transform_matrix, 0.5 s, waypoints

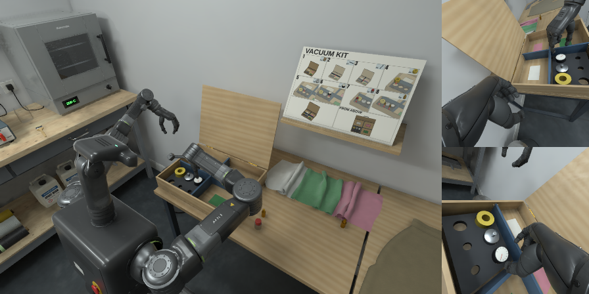R 529 84 101, 0 0 -100, 82 57 0, 31, tips 15 15 124, 15 78 125, 6 43 74, -10 40 66, -22 39 60. L 636 367 177, -15 -10 -98, -57 82 1, 31, tips 15 -23 124, 21 -70 125, 4 -70 125, -12 -70 121, -27 -72 109. Base. Camera -85 -551 903, 63 49 -60, 58 -81 -6
right matrix: -0.573 0.820 0.003 0.529 0.820 0.573 0.000 0.084 -0.002 0.003 -1.000 0.101; gripper: 0.031; thumb: 0.015 0.015 0.124; index: 0.015 0.078 0.125; middle: 0.006 0.043 0.074; ring: -0.010 0.040 0.066; little: -0.022 0.039 0.060
left matrix: -0.806 -0.573 -0.149 0.636 -0.565 0.819 -0.096 0.367 0.177 0.007 -0.984 0.177; gripper: 0.031; thumb: 0.015 -0.023 0.124; index: 0.021 -0.070 0.125; middle: 0.004 -0.070 0.125; ring: -0.012 -0.070 0.121; little: -0.027 -0.072 0.109
base: 0.000 0.000 0.000

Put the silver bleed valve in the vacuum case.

right matrix: -0.612 0.791 0.004 0.513 0.791 0.612 0.003 -0.026 0.001 0.005 -1.000 0.117; gripper: 0.022; thumb: 0.015 0.017 0.124; index: 0.015 0.076 0.125; middle: 0.006 0.043 0.075; little: -0.021 0.039 0.059
left matrix: -0.805 -0.573 -0.149 0.636 -0.566 0.819 -0.095 0.367 0.177 0.008 -0.984 0.177; gripper: 0.032; index: 0.021 -0.070 0.126; ring: -0.012 -0.071 0.122
